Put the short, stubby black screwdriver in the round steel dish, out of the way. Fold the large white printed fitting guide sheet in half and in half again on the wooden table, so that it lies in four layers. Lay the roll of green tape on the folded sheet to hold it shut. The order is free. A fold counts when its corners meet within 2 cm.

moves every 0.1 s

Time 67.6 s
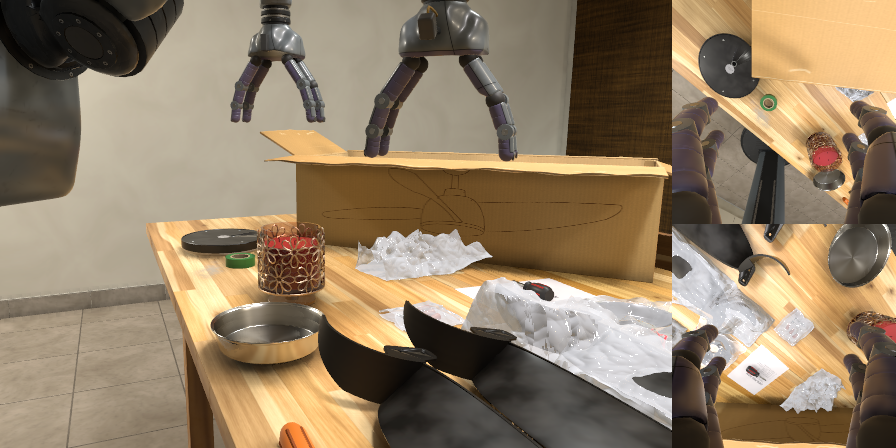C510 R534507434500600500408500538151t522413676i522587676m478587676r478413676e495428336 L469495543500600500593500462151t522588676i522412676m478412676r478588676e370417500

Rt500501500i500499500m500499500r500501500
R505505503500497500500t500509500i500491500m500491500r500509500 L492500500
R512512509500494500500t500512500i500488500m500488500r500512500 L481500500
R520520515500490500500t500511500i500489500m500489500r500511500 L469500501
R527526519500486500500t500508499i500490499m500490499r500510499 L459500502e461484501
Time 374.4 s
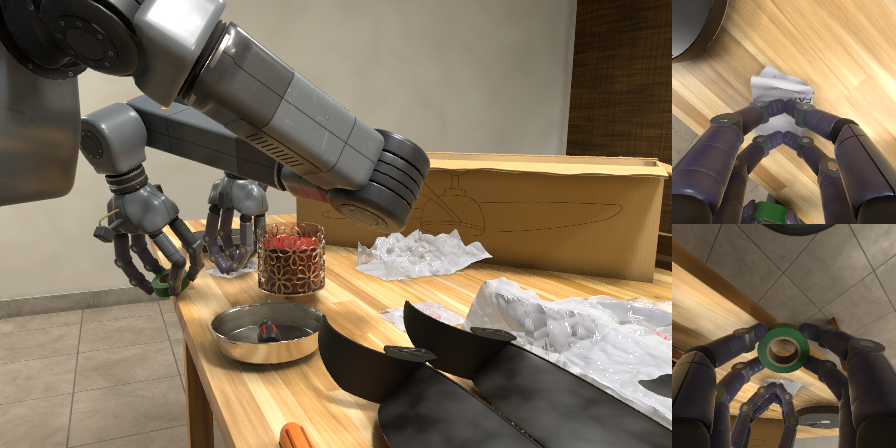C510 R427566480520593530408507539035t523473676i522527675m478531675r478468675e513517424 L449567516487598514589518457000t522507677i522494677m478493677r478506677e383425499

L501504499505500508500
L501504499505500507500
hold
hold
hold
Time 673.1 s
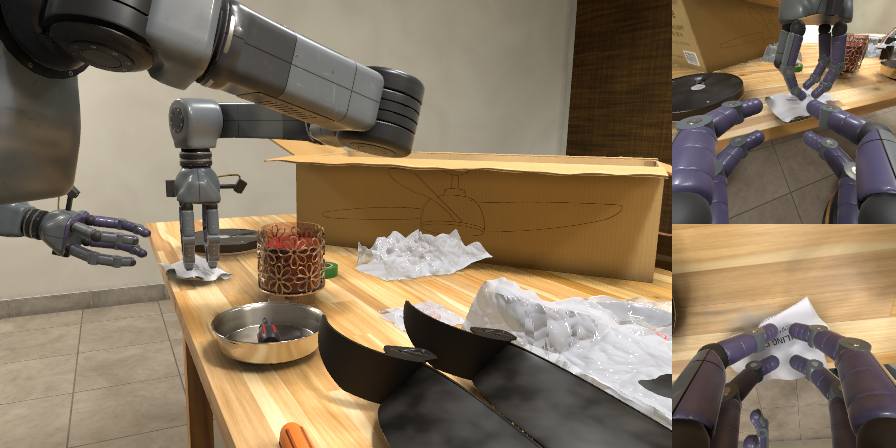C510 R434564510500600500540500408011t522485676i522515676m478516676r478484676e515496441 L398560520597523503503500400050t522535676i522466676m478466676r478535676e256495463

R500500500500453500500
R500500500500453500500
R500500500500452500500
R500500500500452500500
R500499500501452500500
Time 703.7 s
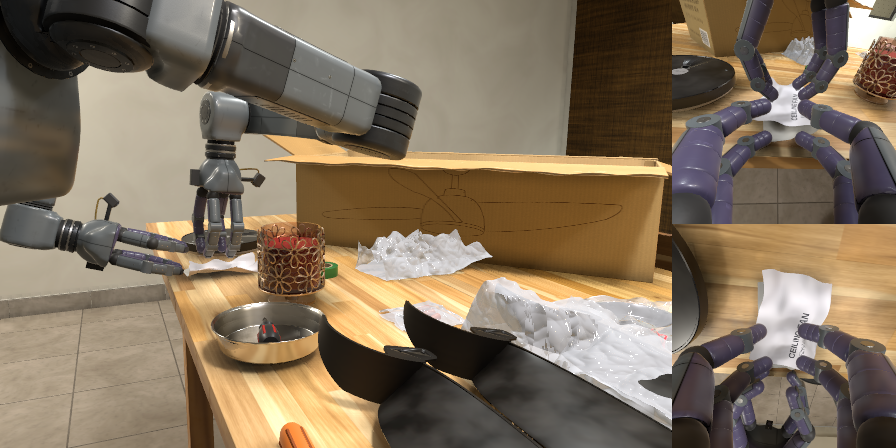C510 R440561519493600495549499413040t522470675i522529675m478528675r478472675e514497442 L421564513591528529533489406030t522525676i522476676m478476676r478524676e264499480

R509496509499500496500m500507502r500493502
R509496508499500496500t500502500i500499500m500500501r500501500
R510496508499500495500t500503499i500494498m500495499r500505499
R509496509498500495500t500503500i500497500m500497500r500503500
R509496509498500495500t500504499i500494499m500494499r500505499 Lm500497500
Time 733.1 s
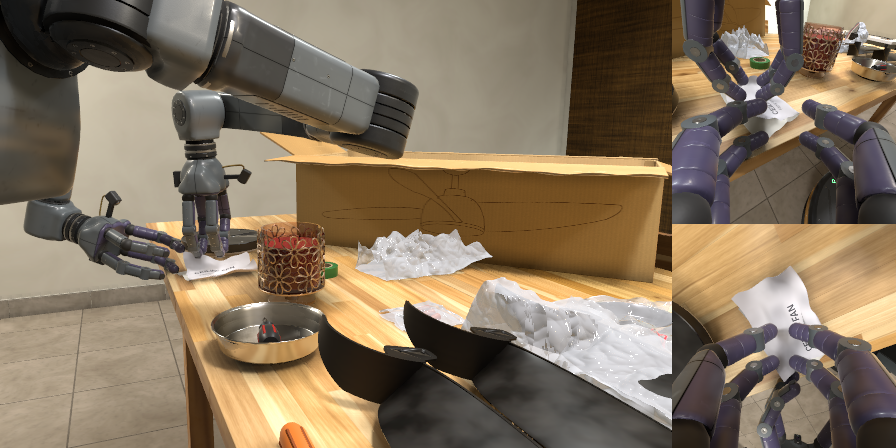C510 R436560517505600504496504400012t522484676i522515676m478515676r478485676e513497443 L418564508594528480481492402040t522529676i522471676m478471675r478529676e266499483

R494503497499502501500
R498505499
R500506500499500500500 Lm500498501
R500506500
R499506500499500500500
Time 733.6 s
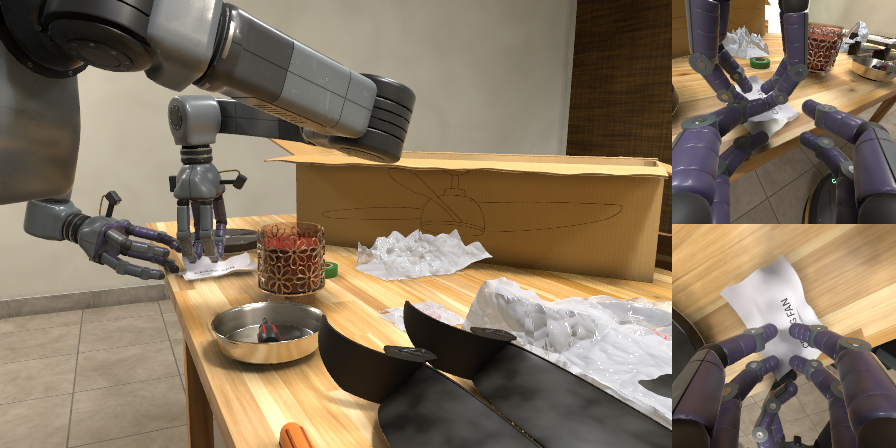C510 R435563516504600503494503400012t522484676i522515676m478515676r478485676e512498444 L418564508594528480481492402040t522529676i522471676m478471675r478529676e266498483

R499506500
R499506501
R499507501499500499500 Lm500497501
R500507500
R500506500
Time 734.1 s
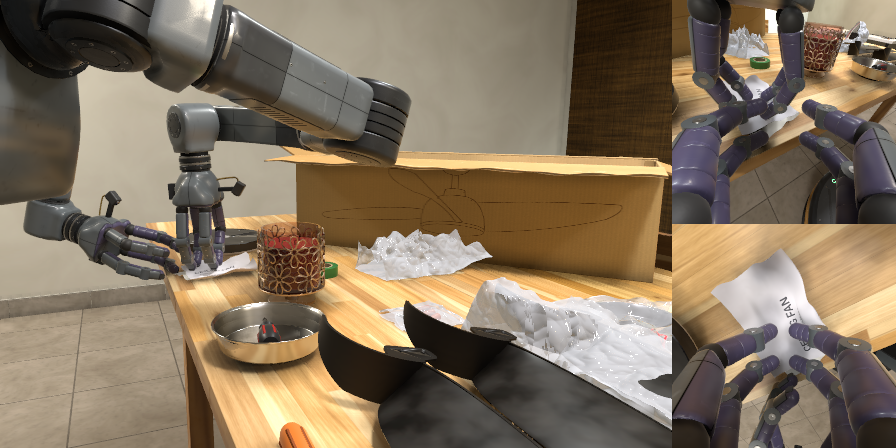C510 R434566516505600501494501400012t522484676i522515676m478515676r478485676e510499445 L418564508594528480482492402040t522529676i522471676m478471676r478529676e266498483

R500506500499500500500
R500506500
hold
Lm500496502
hold
hold
Rt500501500
Lm500496501
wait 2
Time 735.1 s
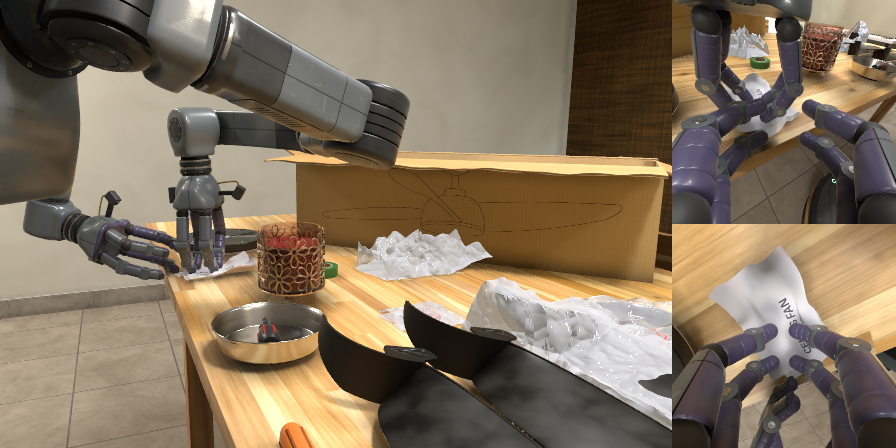C510 R434568516505600500494501400012t522484676i522515676m478515676r478485676e510500445 L418564508594528480482492402040t522529676i522471676m478471676r478529676e266498483

R499502500500500497500m500501501
R499501500500500494500
R499502499r500499500 Lm500496500
R500502497500499498500
R501503496500498499500
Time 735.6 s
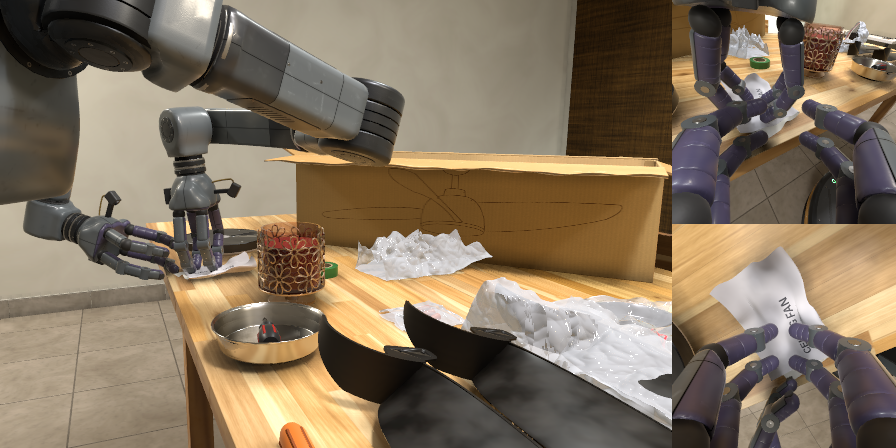C510 R434568515510599501495501400011t522485676i522515676m478514676r478484676e509499447 L418564508594528480481492402040t522529676i522471676m478471676r478529676e266498483

R501503496
R501503496500498500500m500503501r500501500 Lm500496501
R501503496m500504501
R501502496500498499500r500502499
R501502496500498499500
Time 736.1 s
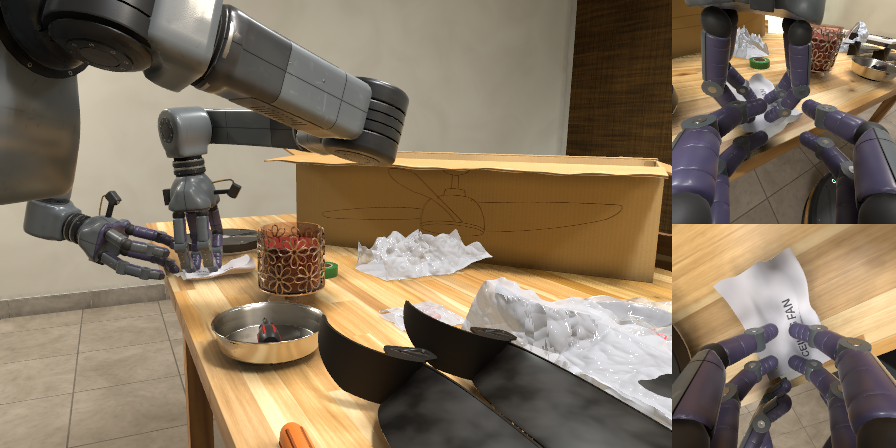C510 R434568514510599502498502400011t522485676i522515676m478514675r478483676e510499446 L418564508594528480481492402040t522529676i522471676m478470676r478529676e266498483

R501502496500498500500m500504501r500502499
R501502496500498500500m500505502r500502500
R501502496501498499500r500501501
R501502496501498499500m500506502r500500501
R501502496500498500500
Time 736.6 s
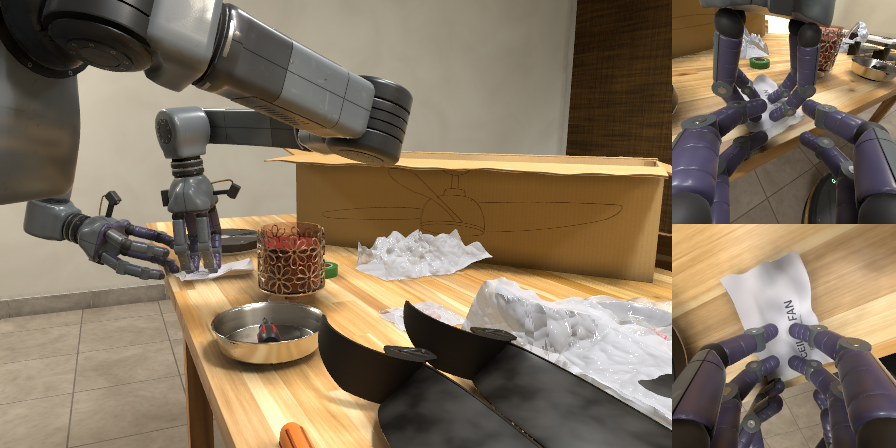C510 R434568512510599504501504400011t522485676i522515676m478514675r478485676e511499444 L418564508594528480481492402040t522529676i522471676m478470676r478529676e266498483

R501502496500498500500
R501502496m500507502
R501502496500498499500m500507503 Lm500496502
hold
R501502498t500499500
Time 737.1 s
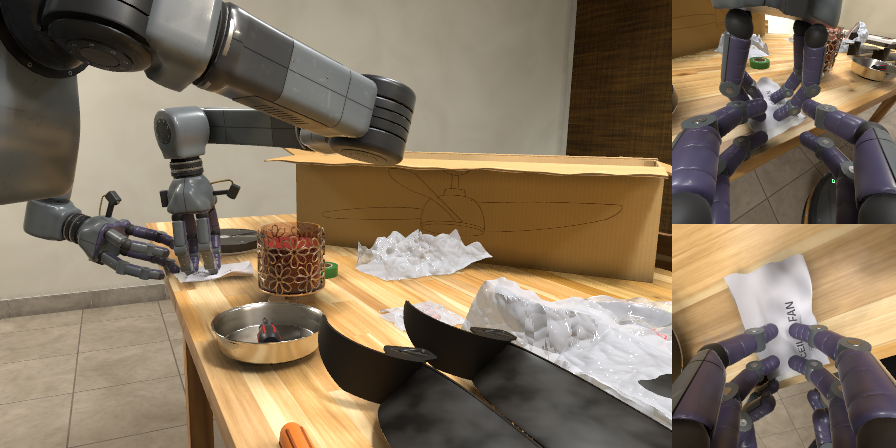C510 R435568510510599505504504400011t522485676i522515676m478514675r478485676e512499443 L418564508594528480481492402040t522529676i522471676m478470676r478529676e266498483

Rm500508503r500499500 Lm500496501
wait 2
R501502498m500509503
R501502497
R501502496 Lm500496500
R502503496m500509503
R502503497m500509503
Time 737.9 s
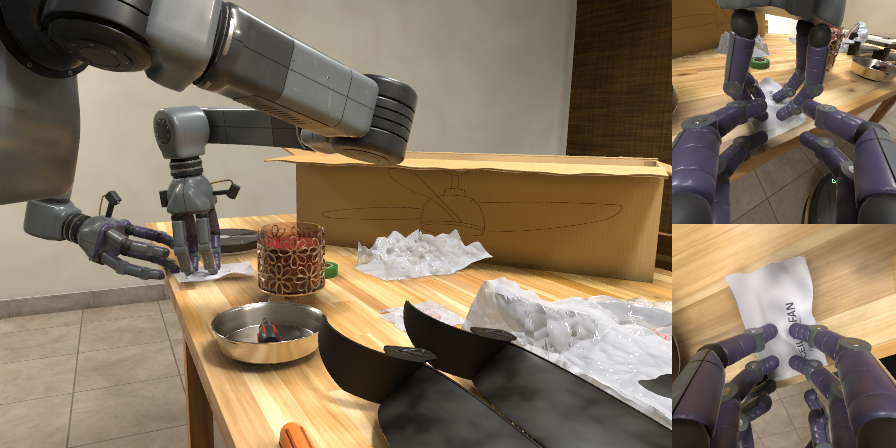C510 R435568509510599505504504400012t522484676i522515676m478515675r478484676e513499442 L418564507594528480481492402040t522529676i522471676m478470676r478529676e266499483

R502503497
R502503496t500501500m500510503
hold
hold
R501503498m500510504 Lm500497501
Ri500501501
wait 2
R500502499
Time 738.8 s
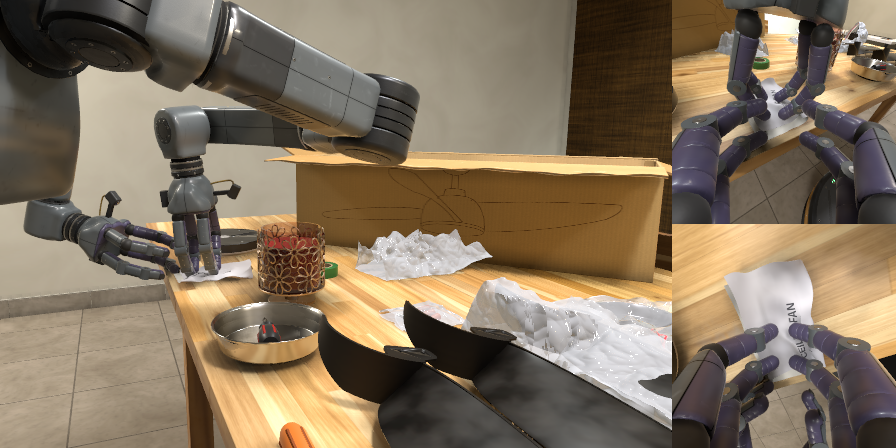C510 R435568509510599505504504400011t522485676i522515676m478515676r478484676e513498442 L418564507594528480481492402040t522529676i522471676m478470676r478529676e266499483

R500500500m500511503
R500500500t500499500
R501498501500500500500
R504493501500501500500m500506502
R508488502500503500500m500502501
